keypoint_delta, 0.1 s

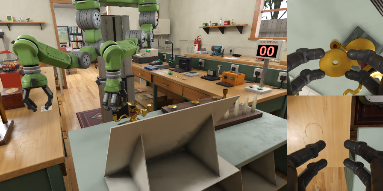R -460 291 713, 0 100 0, 89 0 45, 29, tips 18 -23 147, 18 22 147, -18 22 147, -18 -22 147. L -130 321 731, 0 100 0, 36 -1 93, 31, tips 18 24 130, 18 -23 129, -18 -23 130, -18 24 130. Base. Camera 1321, -1 33 94, 100 2 0

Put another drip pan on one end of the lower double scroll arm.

R499501499496499499504499503t500500499i500500500m500500500r500500500 L500501500494500485504499513t500496499i500510497m500510496r500488495 B500500500
